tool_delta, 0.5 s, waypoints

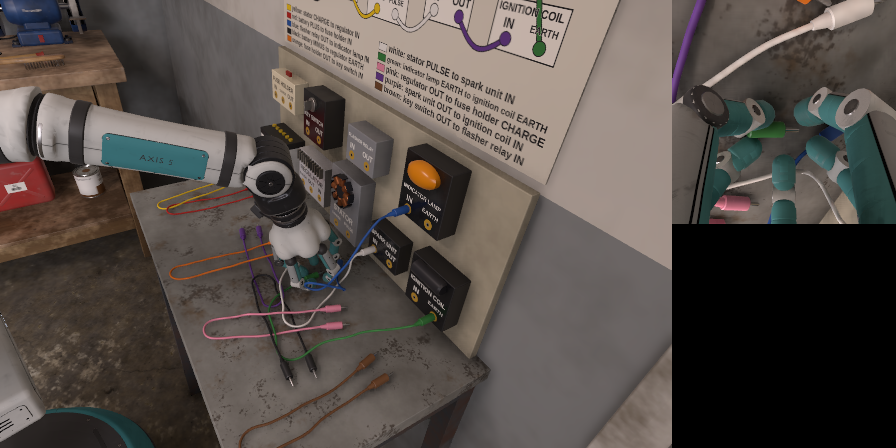R -10 532 578, 29 94 18, 96 -28 -10, 34, tips 0 -24 145, 24 -8 146, 15 20 147, -15 20 147, -24 -7 146. Base. Camera 553, 3 59 80, 100 -5 0

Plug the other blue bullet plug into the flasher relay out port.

R503506487502501501504t500497502i501500500m500501500r500501500l499499501 B500500500
